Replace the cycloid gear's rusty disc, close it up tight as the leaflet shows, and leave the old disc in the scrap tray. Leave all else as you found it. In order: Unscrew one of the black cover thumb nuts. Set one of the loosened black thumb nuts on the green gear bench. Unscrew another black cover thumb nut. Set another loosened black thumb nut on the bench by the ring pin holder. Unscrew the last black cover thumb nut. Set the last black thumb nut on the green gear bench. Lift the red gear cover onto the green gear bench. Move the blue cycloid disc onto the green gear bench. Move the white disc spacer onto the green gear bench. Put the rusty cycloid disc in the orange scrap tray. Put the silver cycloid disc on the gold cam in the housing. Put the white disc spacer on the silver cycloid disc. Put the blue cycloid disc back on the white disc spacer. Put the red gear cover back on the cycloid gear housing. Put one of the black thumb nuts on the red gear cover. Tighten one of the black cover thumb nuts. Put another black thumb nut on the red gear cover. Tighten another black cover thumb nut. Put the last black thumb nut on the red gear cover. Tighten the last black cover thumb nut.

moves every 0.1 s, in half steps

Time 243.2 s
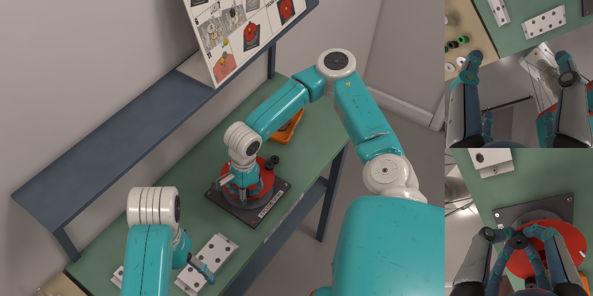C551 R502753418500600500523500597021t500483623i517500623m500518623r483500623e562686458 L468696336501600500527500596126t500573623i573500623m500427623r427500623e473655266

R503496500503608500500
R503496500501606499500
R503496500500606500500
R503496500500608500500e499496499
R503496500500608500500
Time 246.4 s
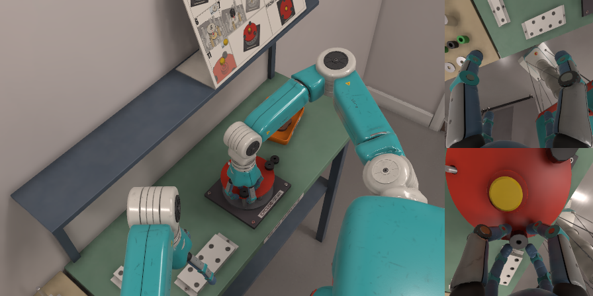C551 R502753418500600500552500415034t500476624i524500623m500524624r476500623e562686458 L468696337501600500527500596126t500573623i573500623m500427623r427500623e473655266

R503498500500394500500
R503498500500394500500
R500496500500394500500
R503498500500394500500e499498499
R503498500499392501500
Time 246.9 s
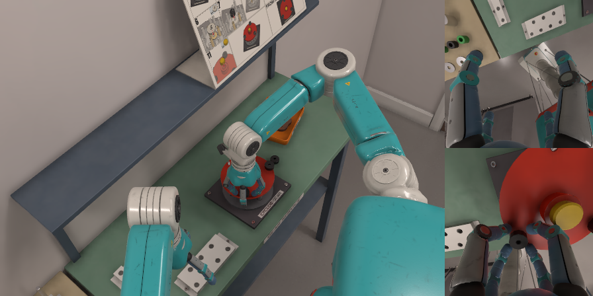C551 R502753418500600500600500499034t500476624i524500623m500524624r476500623e561686458 L468696336501600500527500596126t500573623i573500623m500427623r427500623e473655266

R501496499499394501500
R501496499500394500500
R501498499500392500500
R500498500500394500500e501498501
R501498501500394500500
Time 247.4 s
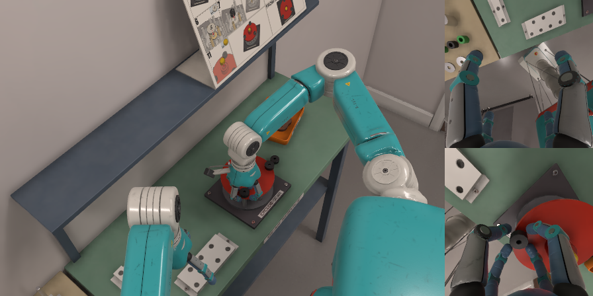C551 R502753418500600500554500584034t500476624i524500623m500524624r476500623e561687458 L468696336501600500527500596126t500573623i573500623m500427623r427500623e473655266

R503496500499394501500
R501496499499394501500
R501498499500394500500e500494500
R503498500500394500500
R503496500500394500500
